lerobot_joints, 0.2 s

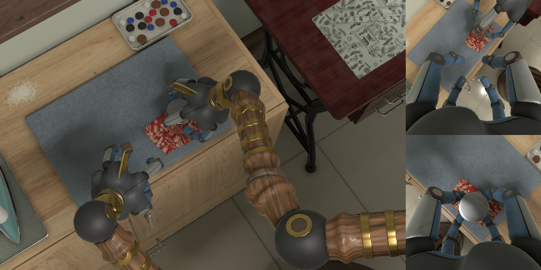R joints -65 74 112 84 -42 -60 50, 757 108 96, 36 35 -86, 6 -93 -36, 64, tips 0 -39 179, 40 1 178, 0 45 179, -43 0 179. L joints 50 15 -33 113 45 -103 86, 660 294 208, 38 -48 -79, -20 -88 44, 63, tips 0 41 179, 40 0 179, 0 -41 179, -41 0 179. Torso joints 474. Camera 227 424 1713, 26 -19 -94, -55 -84 2
{"right_j1.pos": -65.3, "right_j2.pos": 74.0, "right_j3.pos": 112.1, "right_j4.pos": 84.2, "right_j5.pos": -41.7, "right_j6.pos": -60.1, "right_j7.pos": 50.4, "right_grip.pos": 33, "right_thumb_x.pos": 0.0, "right_thumb_y.pos": -39.1, "right_thumb_z.pos": 178.6, "right_index_x.pos": 40.1, "right_index_y.pos": 0.7, "right_index_z.pos": 177.9, "right_middle_x.pos": 0.3, "right_middle_y.pos": 44.5, "right_middle_z.pos": 178.7, "right_ring_x.pos": -42.6, "right_ring_y.pos": 0.3, "right_ring_z.pos": 178.6, "left_j1.pos": 50.2, "left_j2.pos": 15.5, "left_j3.pos": -33.2, "left_j4.pos": 112.6, "left_j5.pos": 44.6, "left_j6.pos": -103.1, "left_j7.pos": 86.5, "left_grip.pos": 32, "left_thumb_x.pos": 0.0, "left_thumb_y.pos": 40.7, "left_thumb_z.pos": 178.6, "left_index_x.pos": 40.4, "left_index_y.pos": -0.3, "left_index_z.pos": 178.5, "left_middle_x.pos": -0.3, "left_middle_y.pos": -41.5, "left_middle_z.pos": 179.0, "left_ring_x.pos": -41.0, "left_ring_y.pos": -0.2, "left_ring_z.pos": 178.7, "t1.pos": 473.6}

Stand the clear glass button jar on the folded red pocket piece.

{"right_j1.pos": -65.3, "right_j2.pos": 73.9, "right_j3.pos": 112.1, "right_j4.pos": 84.2, "right_j5.pos": -41.6, "right_j6.pos": -60.0, "right_j7.pos": 50.4, "right_grip.pos": 25, "right_thumb_x.pos": 0.0, "right_thumb_y.pos": -26.9, "right_thumb_z.pos": 174.2, "right_index_x.pos": 26.1, "right_index_y.pos": -1.2, "right_index_z.pos": 172.9, "right_middle_x.pos": -3.7, "right_middle_y.pos": 24.5, "right_middle_z.pos": 171.7, "right_ring_x.pos": -24.6, "right_ring_y.pos": 2.3, "right_ring_z.pos": 171.6, "left_j1.pos": 50.2, "left_j2.pos": 15.4, "left_j3.pos": -33.2, "left_j4.pos": 112.7, "left_j5.pos": 44.6, "left_j6.pos": -103.1, "left_j7.pos": 86.5, "left_grip.pos": 32, "left_thumb_x.pos": 0.0, "left_thumb_y.pos": 40.8, "left_thumb_z.pos": 178.6, "left_index_x.pos": 40.5, "left_index_y.pos": -0.3, "left_index_z.pos": 178.5, "left_middle_x.pos": -0.3, "left_middle_y.pos": -41.5, "left_middle_z.pos": 179.2, "left_ring_x.pos": -40.7, "left_ring_y.pos": -0.3, "left_ring_z.pos": 178.6, "t1.pos": 473.7}
